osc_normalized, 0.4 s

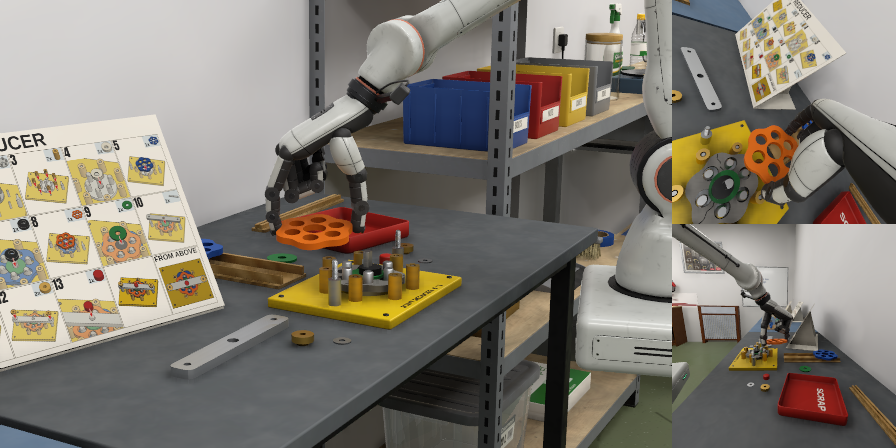R 581 101 101, -2 0 -100, 96 29 -2, 70, tips 22 4 177, 22 126 178, 9 64 89, -14 61 79, -31 60 72. Base. Camera 159 1693 501, 23 -94 -24, -97 -24 0

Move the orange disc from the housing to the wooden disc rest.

[0.183, -0.044, -0.020, 0.004, -0.011, 0.400, 0.19, 0.000, 0.000, 0.000, 0.000, 0.000, 0.000, 0.000, 0.000, 0.000, 0.000, 0.000, 0.000, 0.000, 0.000, 0.000, 0.000, 0.000, 0.000]
